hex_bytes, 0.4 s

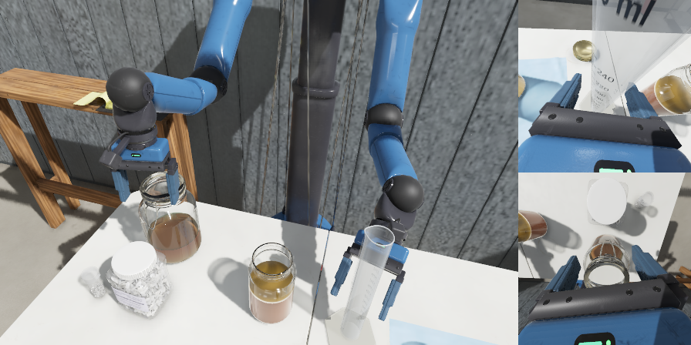R -226 476 534, -2 99 -11, -100 -1 7, 94. L 185 581 357, -44 58 -69, -84 0 54, 80. Camera 710, 0 62 79, 100 0 0

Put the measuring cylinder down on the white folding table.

8008008008008008000008037F9686800800800266
